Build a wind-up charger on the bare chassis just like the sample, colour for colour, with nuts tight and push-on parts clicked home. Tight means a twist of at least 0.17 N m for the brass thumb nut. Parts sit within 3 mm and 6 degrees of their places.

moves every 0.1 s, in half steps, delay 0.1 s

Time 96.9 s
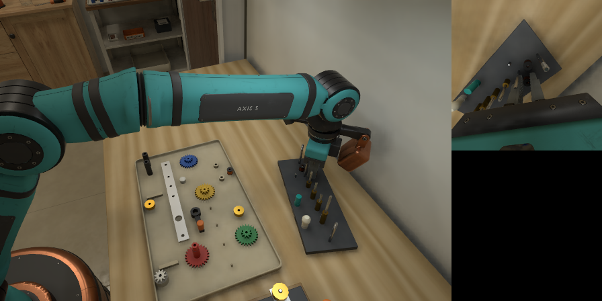C543 R551641375500600501541499591015

hold
hold
R499500498
R498494496
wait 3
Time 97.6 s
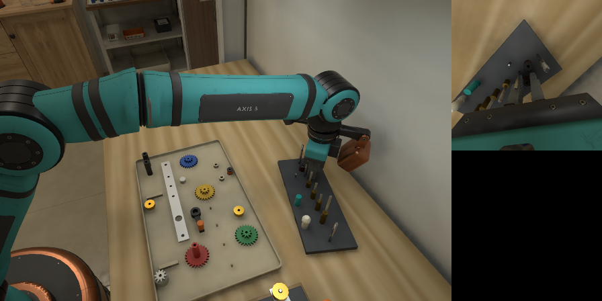C543 R551641375500600501541499591015

R497494499500500500515
R497494499500500500507
hold
R499496498
hold
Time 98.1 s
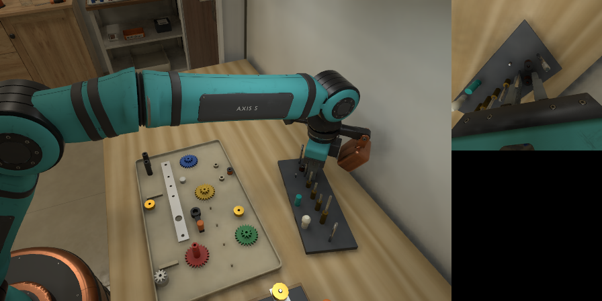C543 R551640375500600501541499591022

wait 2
R497482499
R497464499
R497434499
R497410499
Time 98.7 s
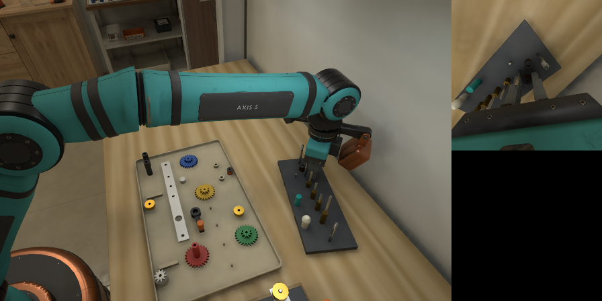C543 R551639375500600501541499591022

R489390500500498500500
R475384503500494500500
R441406505500482500500
R409438507500470500505
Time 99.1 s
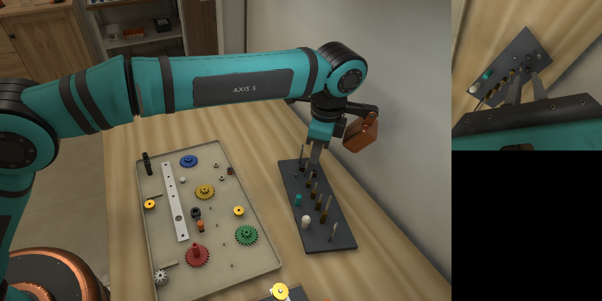C543 R550624375500600501540499592022

R387472510500460500500
R378494510500456500497
R378508512500454500500
R379514508500454500500
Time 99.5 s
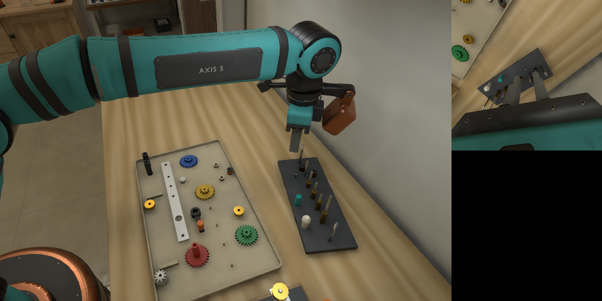C543 R534617377500600501523499597024

R382522508500452500500
R384530510500452500500
R386542512500452502500
R392552510500454502500
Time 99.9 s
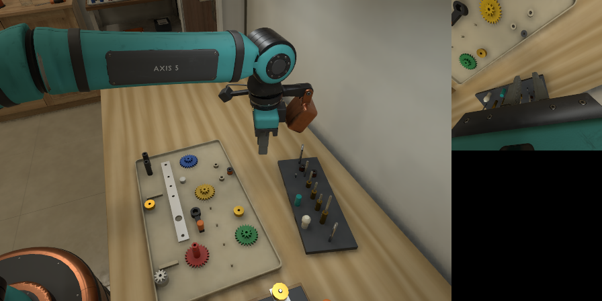C543 R516620379500600500497500600024

R405564509500456502500
R424570508500462500500
R450566503500472500500
R473556501502482501500
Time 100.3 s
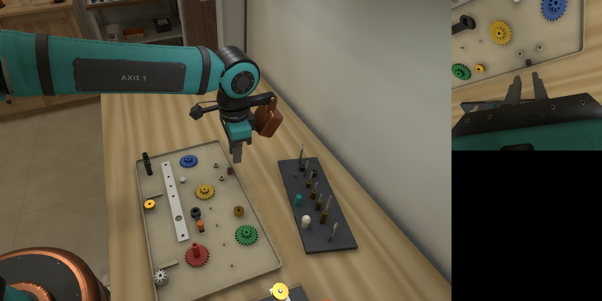C543 R500630380500600500472500596024

R488534498
R494516498
hold
hold
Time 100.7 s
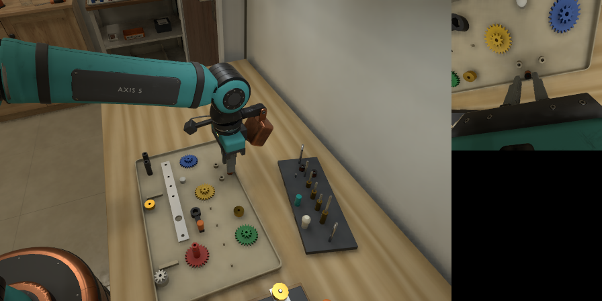C543 R497637381499600500465499594024

hold
R498510499
R497520501
R495528502
R495526502
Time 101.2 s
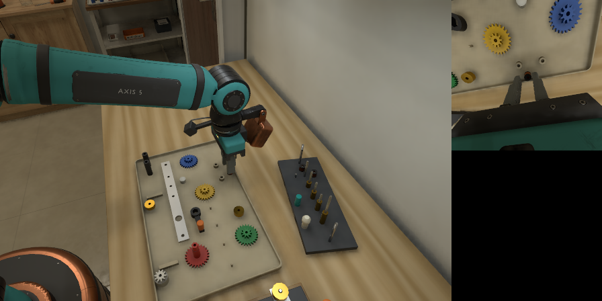C543 R497639381499600500465499594024

R496522500
R498514499
R498508499
hold
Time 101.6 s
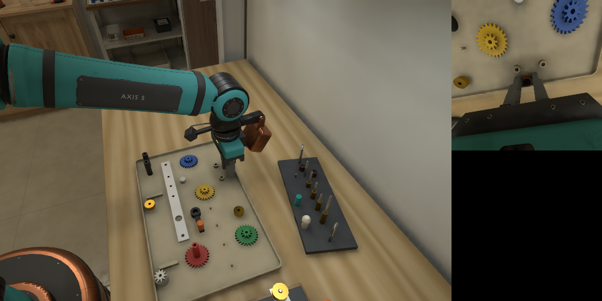C543 R496643381499600500465499594024

hold
R498498499500500500476
hold
hold
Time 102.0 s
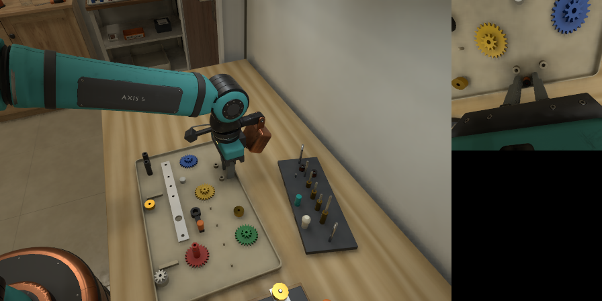C543 R496643381499600500465499594015

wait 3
R499484497
R501468498
R512444496
R530432494
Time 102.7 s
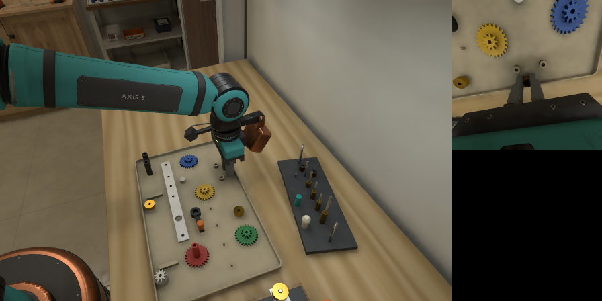C543 R496642381499600500465499594015

R564436488500496500500
R594452482500494500500
R616470478500494500500
R624482474500492500500
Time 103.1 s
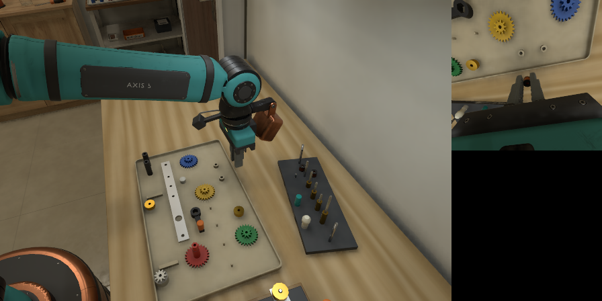C543 R507632380499600500463499593015

R625492473499492497500
R620500472499492497500
R611512474
R599522478500494500500
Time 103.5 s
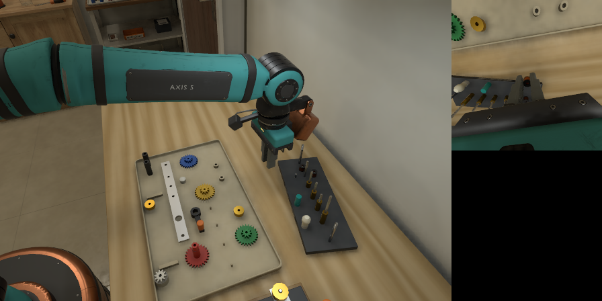C543 R524631376499600500460499591015

R575530484
R548534491
R524524496
hold
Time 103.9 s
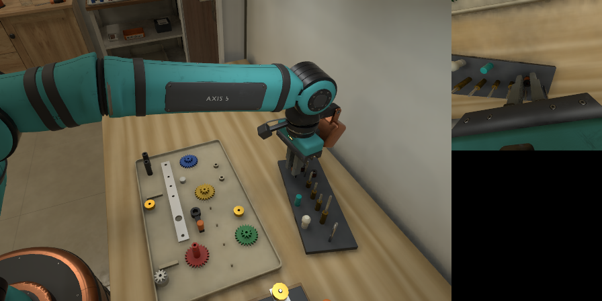C543 R538635373499600500457499590015

hold
hold
hold
R498502499
R496506500
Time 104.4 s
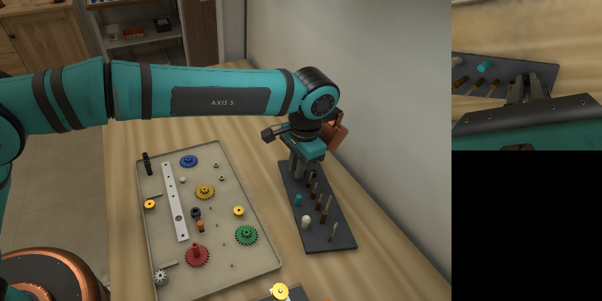C543 R539637373499600500457500590015

R496510500
R497512501
R498508499
hold
